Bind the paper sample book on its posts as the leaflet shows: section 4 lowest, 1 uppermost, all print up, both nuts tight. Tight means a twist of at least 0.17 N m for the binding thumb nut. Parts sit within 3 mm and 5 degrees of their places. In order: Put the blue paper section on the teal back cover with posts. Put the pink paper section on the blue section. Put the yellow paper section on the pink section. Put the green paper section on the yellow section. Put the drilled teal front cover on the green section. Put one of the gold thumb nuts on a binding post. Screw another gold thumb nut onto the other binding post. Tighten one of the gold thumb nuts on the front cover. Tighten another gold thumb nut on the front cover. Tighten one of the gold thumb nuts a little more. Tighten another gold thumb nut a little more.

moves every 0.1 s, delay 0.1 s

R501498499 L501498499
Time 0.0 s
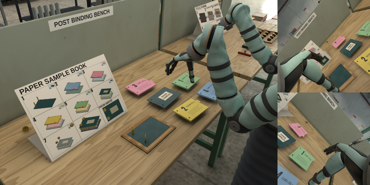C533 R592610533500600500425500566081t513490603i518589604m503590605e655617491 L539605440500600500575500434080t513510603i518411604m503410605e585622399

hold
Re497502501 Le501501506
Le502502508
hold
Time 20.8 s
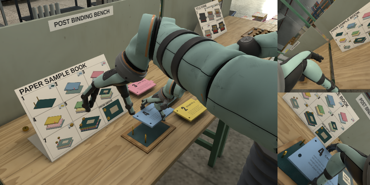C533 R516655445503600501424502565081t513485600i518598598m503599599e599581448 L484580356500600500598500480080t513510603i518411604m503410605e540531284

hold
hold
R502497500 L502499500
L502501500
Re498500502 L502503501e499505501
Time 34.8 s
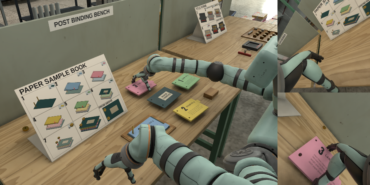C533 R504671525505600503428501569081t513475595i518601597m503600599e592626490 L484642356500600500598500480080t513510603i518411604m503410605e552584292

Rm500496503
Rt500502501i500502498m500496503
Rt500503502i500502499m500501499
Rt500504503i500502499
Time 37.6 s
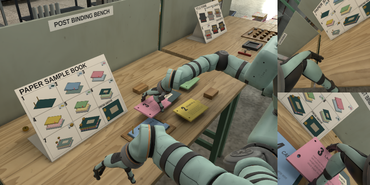C533 R516660464504600502426502567081t513483599i518597599m504596602e594613491 L484642356500600500598500480080t513510603i518411604m503410605e552584292

R501499466
R501498474
R501498482499499500500
R501498490
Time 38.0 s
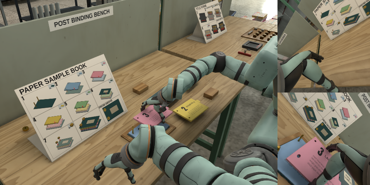C533 R516660448505600502425502566081t513483599i518597599m504596602e587611483 L484642356500600500598500480080t513510603i518411604m503410605e552584292

hold
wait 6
R501498500
hold
R501498500
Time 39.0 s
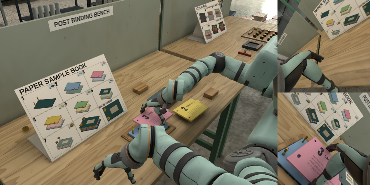C533 R516660446505600502425502566081t513483599i518597599m504596602e586611481 L484642356500600500598500480080t513510603i518411604m503410605e552584292

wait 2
R496498494500500501500
R490498487
R490498487
R493499490501500501500
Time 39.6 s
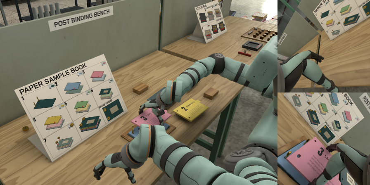C533 R513660443504600502425502566081t513483599i518597599m504596602e584611478 L484642356500600500598500480080t513510603i518411604m503410605e552584292

R498500495
R501502499
R501503500
R501503500
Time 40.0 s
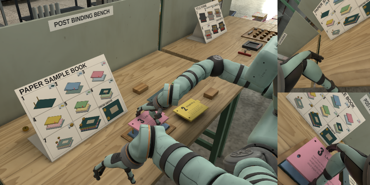C533 R511661440503600503425501566081t513483599i518597599m504596602e583612475 L484642356500600500598500480080t513510603i518411604m503410605e552584292

R502504500
R502503500
R502501500
hold
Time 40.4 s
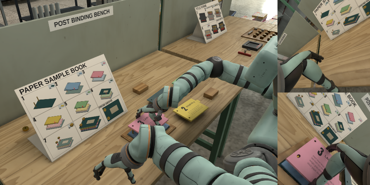C533 R511663440503600502425501566081t513483599i518597599m504596602e582613475 L484642356500600500598500480080t513510603i518411604m503410605e552584292

hold
hold
hold
R501503500
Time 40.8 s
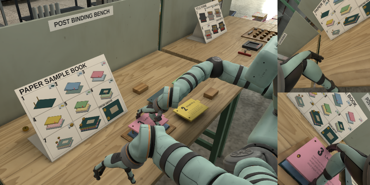C533 R511664440503600502425501566081t513483599i518597599m504596602e582613475 L484642356500600500598500480080t513510603i518411604m503410605e552584292

R501508500499500500500
R501511500
R501512500t498510503i500495501
R502510500
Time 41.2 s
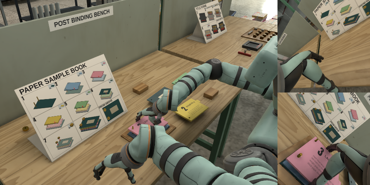C533 R511668440504600502425502566081t513483599i518597599m504596602e582616475 L484642356500600500598500480080t513510603i518411604m503410605e552584292

R502508500
R502504500
hold
Rt500510503i499496502
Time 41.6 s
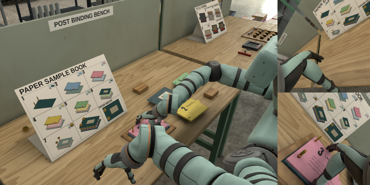C533 R511672440503600502424502566081t512483599i518596599m504596602e582618475 L484642356500600500598500480080t513510603i518411604m503410605e552584292

hold
R501498500
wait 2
Rt498507503i500496502m500494501
Rt500502501i500499501m500498501
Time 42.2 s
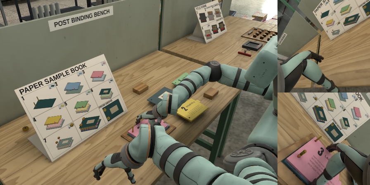C533 R511672440503600502425502566081t512483599i518597599m504596602e582618475 L484642356500600500598500480080t513510603i518411604m503410605e552584292

Rt501500500i500501500m500501500
Rt500500499i500502498m500502499
Rt500498499i500502498m500502498
Rt499497499i500502498m500502498
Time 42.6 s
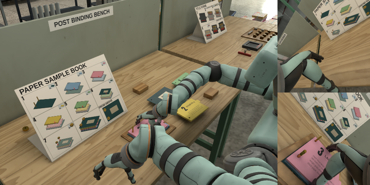C533 R511672440503600502425502566081t513482599i518598598m504598602e582618475 L484642356500600500598500480080t513510603i518411604m503410605e552584292

Rt501494497i500506496m500506495
Rt500495496i500506496m500507494
Rt500496497i500504498m500505496
Rt500498498i500501500
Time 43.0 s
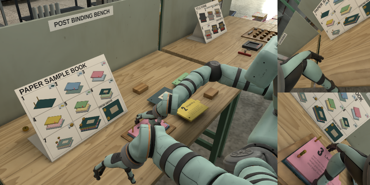C533 R511672440503600502425502566081t513476596i518604594m504603597e582618475 L484642356500600500598500480080t513510603i518411604m503410605e552584292

hold
hold
R502487500t500494494i500505495m500505495
R504476501
R514471508t500496496i500504496
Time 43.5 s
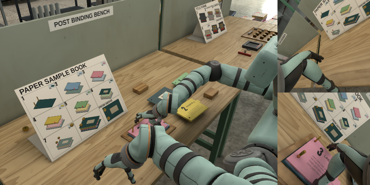C533 R511670440503600502425502566081t513473593i518606593m504607595e582617475 L484642356500600500598500480080t513510603i518411604m503410605e552584292

R526472516501501500500
R537482523500502499500
R544492527500503499500
R546497528500503499500
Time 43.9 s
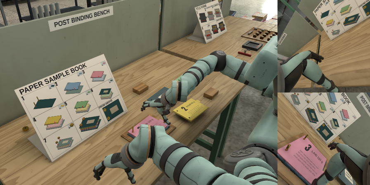C533 R521660446503600502425501567081t513469589i518610589m504610591e589608484 L484642356500600500598500480080t513510603i518411604m503410605e552584292

R547498528500503498500
R547499529501503498500e535496530
R547499529501502498500 Le498498503
R545501527500502498500
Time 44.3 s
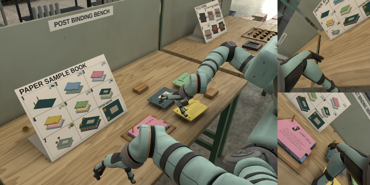C533 R541659459503600502428501570081t513469589i518610589m504610591e605604498 L484642356500600500598500480080t513510603i518411604m503410605e552584292

R542502525500503498500
R536506521
R527508516
R517508511
